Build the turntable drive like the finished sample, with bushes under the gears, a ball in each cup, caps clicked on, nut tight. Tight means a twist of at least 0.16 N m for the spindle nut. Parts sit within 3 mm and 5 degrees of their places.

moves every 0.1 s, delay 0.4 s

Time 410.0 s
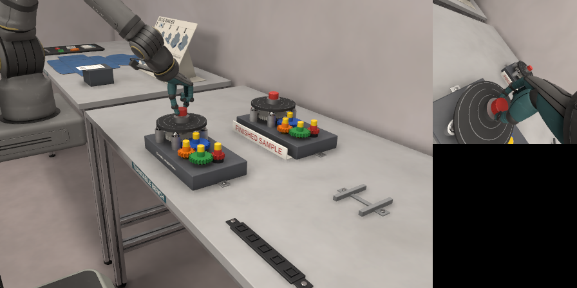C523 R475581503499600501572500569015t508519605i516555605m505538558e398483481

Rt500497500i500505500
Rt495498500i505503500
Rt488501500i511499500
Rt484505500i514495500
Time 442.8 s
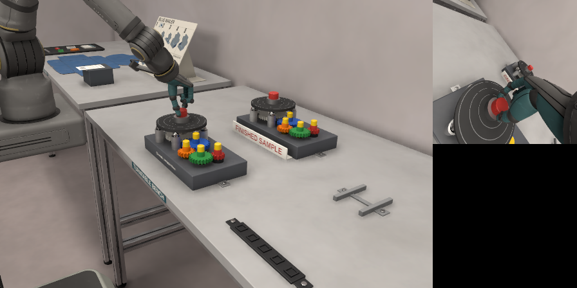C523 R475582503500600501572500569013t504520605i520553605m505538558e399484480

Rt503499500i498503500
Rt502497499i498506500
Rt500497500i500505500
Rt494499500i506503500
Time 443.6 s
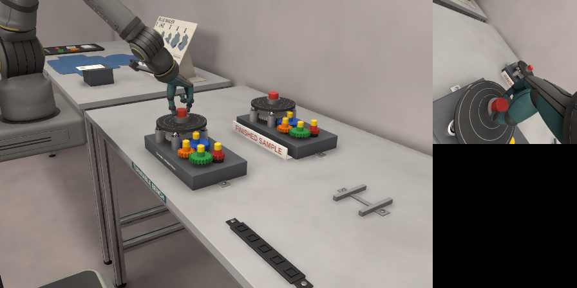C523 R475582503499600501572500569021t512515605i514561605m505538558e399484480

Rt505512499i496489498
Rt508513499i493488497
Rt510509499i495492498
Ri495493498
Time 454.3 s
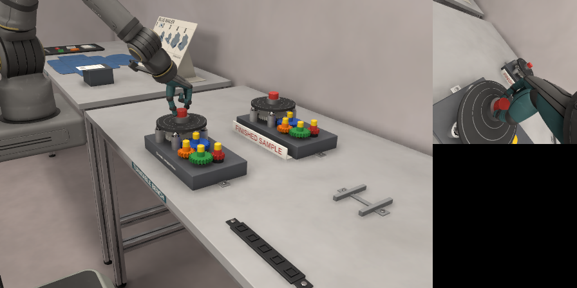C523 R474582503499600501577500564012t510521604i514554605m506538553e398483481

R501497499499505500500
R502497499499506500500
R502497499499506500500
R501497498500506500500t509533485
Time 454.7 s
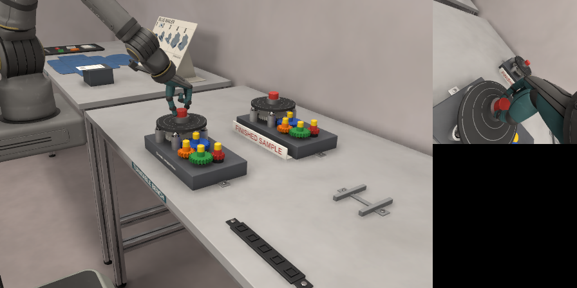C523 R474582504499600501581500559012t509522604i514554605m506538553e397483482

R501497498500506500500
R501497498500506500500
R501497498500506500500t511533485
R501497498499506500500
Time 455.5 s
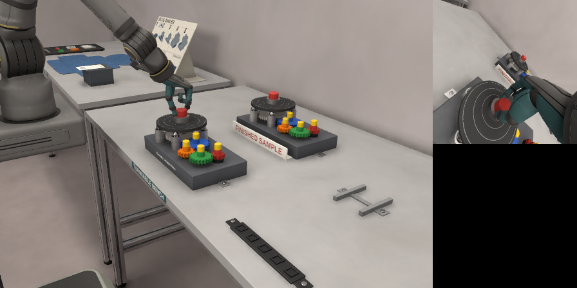C523 R474582504499600501586500550012t508522604i515554605m506538553e396482484

R502497497500503500500
hold
R501498498
R501498498499503500500
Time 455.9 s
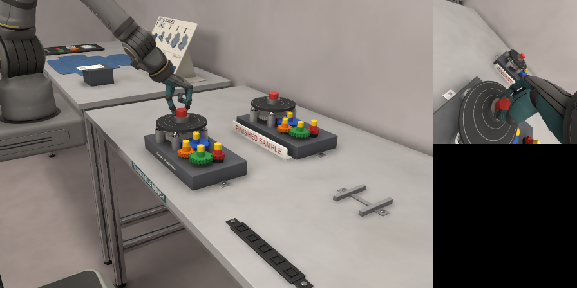C523 R474582504500600501588500547011t510522604i515553605m506538553e396482485

hold
R502498497499503500500t504529486
R500498495500503500500t495518491i505470484
R498497496t495506498
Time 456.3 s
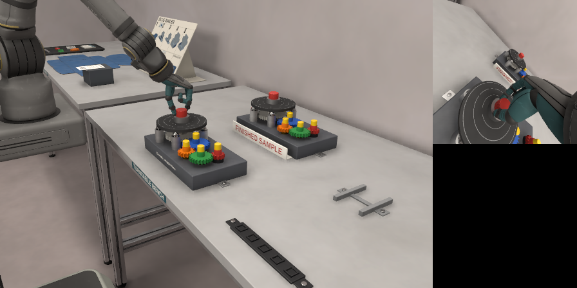C523 R474582504500600501589500546010t512522604i515553605m506538553e396481485

R498497496500503499500i505472484
R499498497t496507497i506471483
R499498496500502500500t496508496i506471483
R499498496500502500500
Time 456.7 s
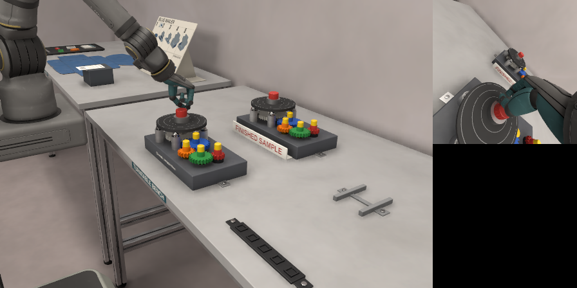C523 R475583505499600501590500544000t521548594i514548604m506538553e396481486

R499498497500502500500
R499498497500503500500t496509494
R498498497500504500500i507471482
R498498497500505500500t496509494
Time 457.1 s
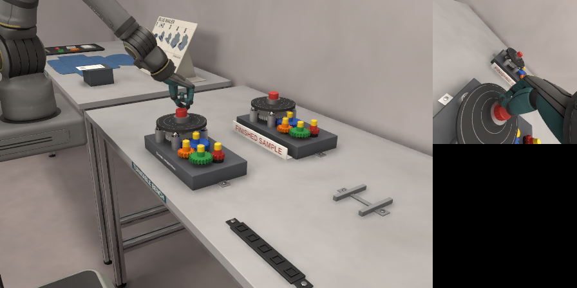C523 R476582505500600501591500542000t521548596i514547604m506538553e396481486

R499498497500505500500i506471482
R499499499500499500500t495510494
hold
hold
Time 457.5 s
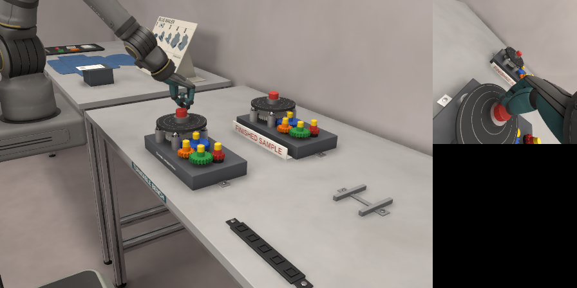C523 R476582505500600501592500539000t521549596i514545604m506538553e396481487

Rt495511493i506472482
hold
Rt495508495i505475485m500500501
Rt494492503i502491495m500498503
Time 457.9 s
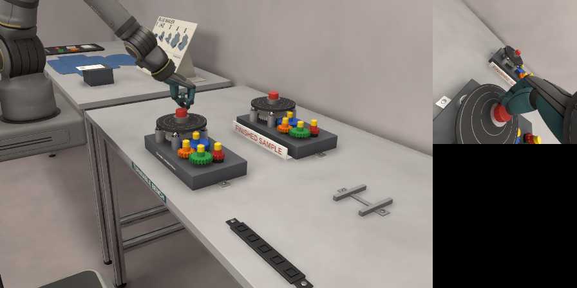C523 R476582506500600501592500539000t522548597i514544604m506538553e396481486

Rt491471508i499514502m500500505
Rt491464507i499524501m500499505
Rt491465506i499523501m500500504
Rt490469502
Rt492479499m500500504
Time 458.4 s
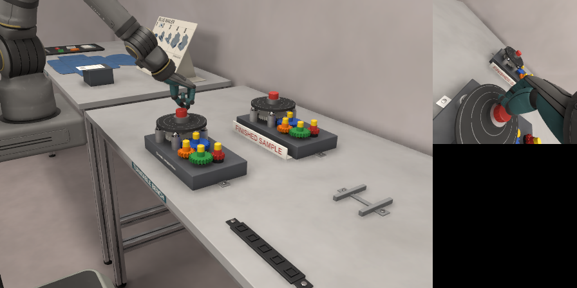C523 R476582506500600501592500539000t522544598i514546604m506537555e396481486

Rt498495500
Rt501503500
Rt502507501
hold
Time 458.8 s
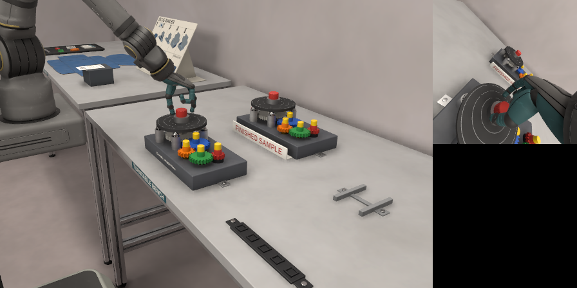C523 R476582505500600501592500539034t511506604i513568605m506536560e396481487

hold
hold
hold
hold
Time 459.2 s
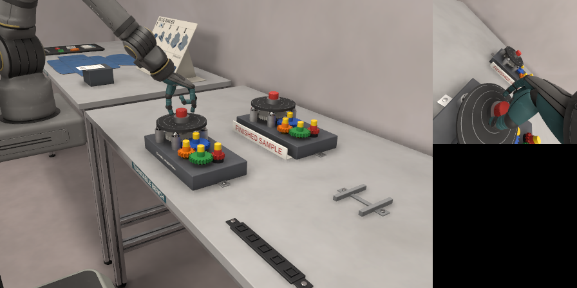C523 R475582505500600501592500539031t512509604i513569605m506536562e396481487

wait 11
R501500500500493500500
R501500500500487500500
R500500500500481500500
R500500500500479500500
R500500499500479500500
R501500500500479500500
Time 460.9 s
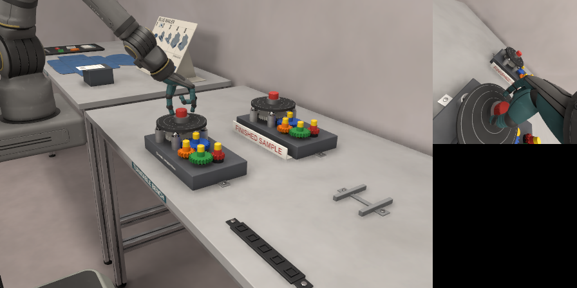C523 R476582505500600501590500544030t512510605i513569605m506536562e396482486

R501500500500479500500
R500500500500479500500
R500500500500479500500
R500500500501479500500
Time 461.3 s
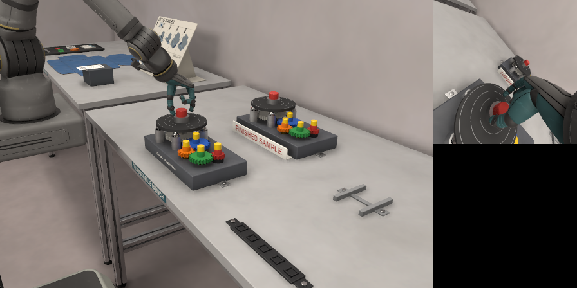C523 R475582505500600501577500563030t512510605i513569605m506536562e399483482

R500500500501479500500
R500500500500480500500
R500500500500485500500
hold
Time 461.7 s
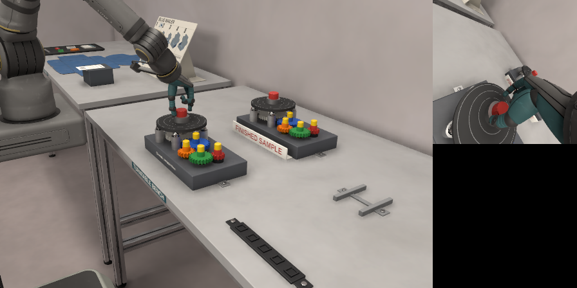C523 R475582505500600501561500579030t513510605i513569605m506536562e402485479

hold
Rt500501500
hold
hold
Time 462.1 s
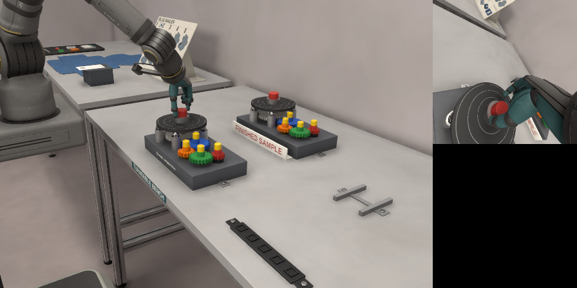C523 R475582505499600501545499589030t513510605i513569605m506536562e404488476

hold
R501500501
R501500502
hold
hold
Rt499502499
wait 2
Rt500501500i500497500
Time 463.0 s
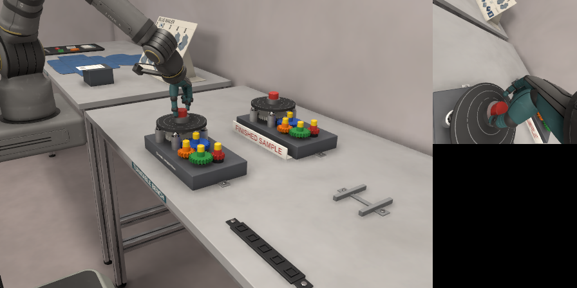C523 R475582505499600501545499589031t513509604i513569605m506536562e404488476

Ri500495500
Ri500495500
Ri500495500
Ri500496500
Ri500496500
Ri500496500
Ri500496500
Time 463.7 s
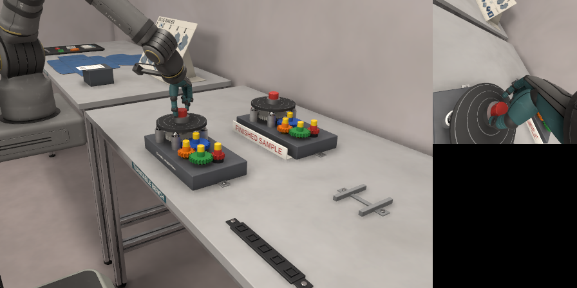C523 R475582505499600501545499589029t513508604i513564605m506536562e404488476

Ri500496500
Ri500496500
Ri500496500
Rt500501500i500496500
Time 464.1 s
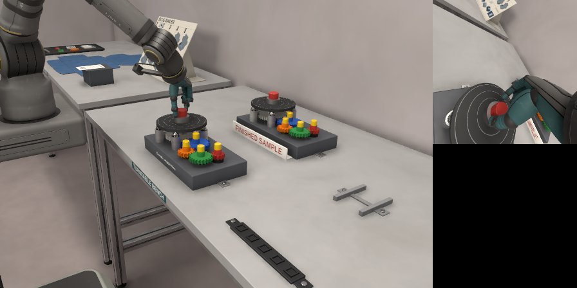C523 R475582505499600501545499589027t513508604i513559605m506536562e404488476

Ri500496500
Ri500496500
Ri500496500
Ri500496500
